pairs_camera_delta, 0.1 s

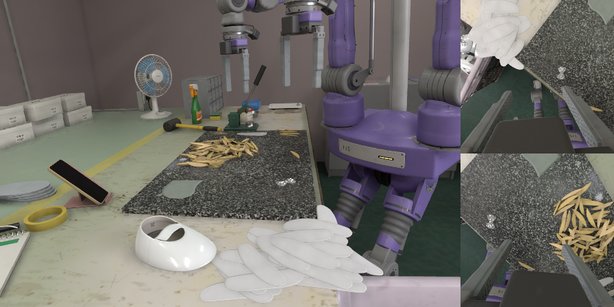R 19 -196 931, 6 95 31, -55 -22 80, 80. L 155 -159 684, 6 95 31, -55 -22 80, 80. Camera 357, -6 -95 -31

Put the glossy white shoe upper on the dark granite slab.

noop
